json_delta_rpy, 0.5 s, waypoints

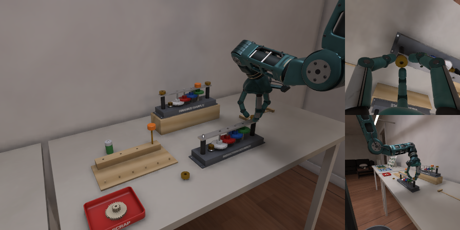R 412 -56 909, 0 0 -100, 6 100 0, 31, tips 0 -25 152, 21 12 152, -20 12 152. Base. Camera -151 546 1257, 83 -39 -40, -44 -90 -3

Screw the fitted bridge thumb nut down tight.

{"arm": {"position": {"x": -0.8, "y": -0.8, "z": 0.1}, "rotation": {"roll": 0.1, "pitch": 0.0, "yaw": 49.6}, "grip": 0.23, "thumb": {"thumb_x": 0.0, "thumb_y": -1.4, "thumb_z": 0.4}, "index": {"index_x": 0.3, "index_y": 0.5, "index_z": 0.2}, "middle": {"middle_x": -2.0, "middle_y": 1.0, "middle_z": 1.0}}}
